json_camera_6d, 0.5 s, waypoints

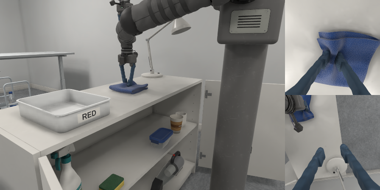R -107 -392 1216, 0 97 26, -81 -15 56, 40. L -84 -63 1093, -1 96 26, 80 16 -58, 11. Camera 1035, 0 -97 -26
{"right": {"position": [-0.107, -0.392, 1.216], "rotation": [-0.582, 0.208, -0.786, -0.813, -0.151, 0.562], "gripper": 0.040}, "left": {"position": [-0.084, -0.063, 1.093], "rotation": [0.602, -0.207, 0.772, 0.799, 0.163, -0.579], "gripper": 0.011}}

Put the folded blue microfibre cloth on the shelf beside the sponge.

{"right": {"position": [-0.107, -0.392, 1.216], "rotation": [-0.582, 0.209, -0.786, -0.813, -0.151, 0.562], "gripper": 0.040}, "left": {"position": [-0.061, -0.165, 1.048], "rotation": [0.601, -0.207, 0.772, 0.799, 0.161, -0.579], "gripper": 0.007}}
